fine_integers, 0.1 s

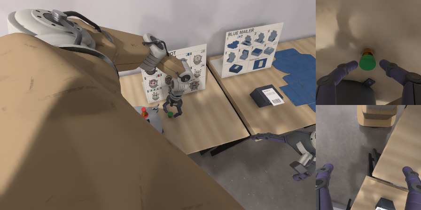R 399 -93 339, 0 0 -100, 0 100 0, 126, tips 0 -74 146, 0 74 147. L 329 314 49, -18 -8 -98, 39 -92 1, 40, tips 0 29 146, 0 -27 146. Base. Head 55 60. Camera 55 56 792, 28 41 -87, 82 -57 0
39872,-9326,33864,1,-31398,30,12610,0,-7439,14612,0,7365,14673,32919,31413,4890,30183,6206,-3022,3954,0,2890,14550,0,-2724,14591,0,0,0,9592,10457

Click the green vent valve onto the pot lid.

39873,-9326,33866,1,-31394,15,12610,0,-7436,14613,0,7360,14675,32758,31372,4270,30191,6209,-2999,4312,0,3034,14561,0,-2970,14620,-3,1,0,9589,10457
